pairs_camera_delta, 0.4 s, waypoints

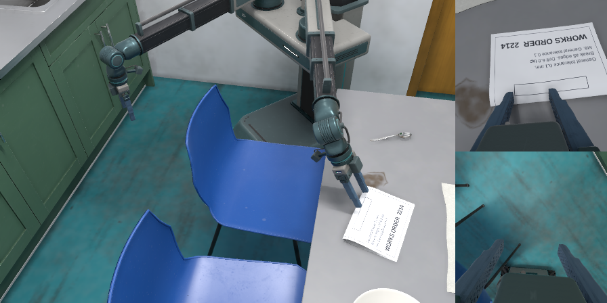R -379 -155 1631, 7 70 71, -49 -59 64, 80. L 383 128 1228, 49 77 41, -50 63 -59, 51. Camera 1756, -7 -71 -71

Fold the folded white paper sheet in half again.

R: rotation rx=-0.1 ry=+0.0 rz=+0.0 | L: position x=+4 y=+8 z=+28 rotation rx=+8.2 ry=-11.5 rz=+8.4 grip=-42
